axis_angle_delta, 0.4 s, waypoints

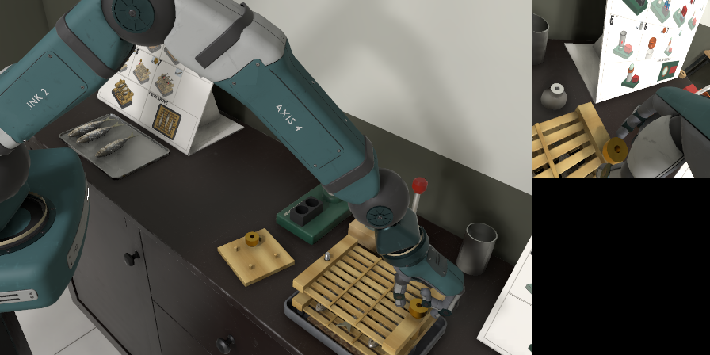R 654 -136 964, -7 15 -99, 90 -41 -13, 23, tips 15 20 124, 15 73 126, 6 44 74. Base. Camera 343 -625 1597, 12 79 -60, 99 -15 1

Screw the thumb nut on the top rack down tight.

position: 0.0 0.2 0.1; rotation: -0.47 0.10 0.88 27.4; gripper: 2.4; thumb: 0.0 -0.1 0.0; index: 0.0 0.0 0.0; middle: 0.0 0.0 0.0
base: 0.0 0.0 0.0
